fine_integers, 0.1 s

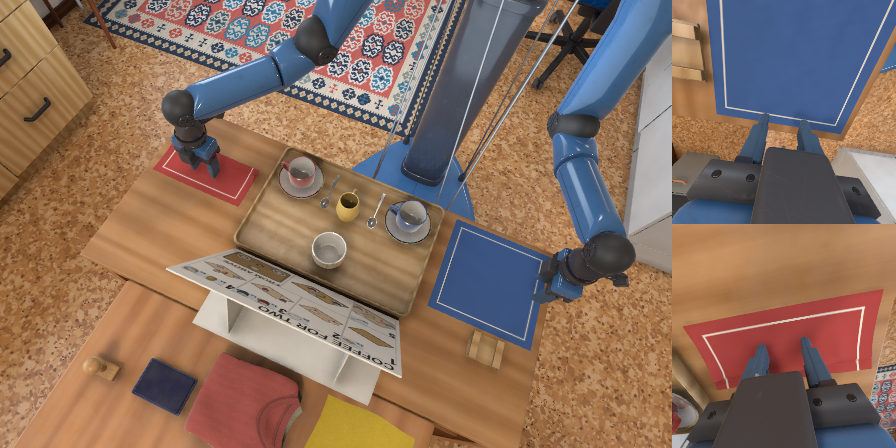R 481 -535 19, 0 0 -100, 0 -100 0, 47. L 451 323 68, 0 0 -100, -100 0 0, 42. Base. Camera 891 -58 926, -41 -11 -91, -40 91 7
48077,-53518,1916,-31401,60,-3,4699,45145,32327,6814,22196,-22232,32,4216,0,0,0

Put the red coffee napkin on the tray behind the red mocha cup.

48083,-53515,1730,-31400,60,-2,4699,45142,32331,6814,22196,-22232,33,4216,3,12,-1
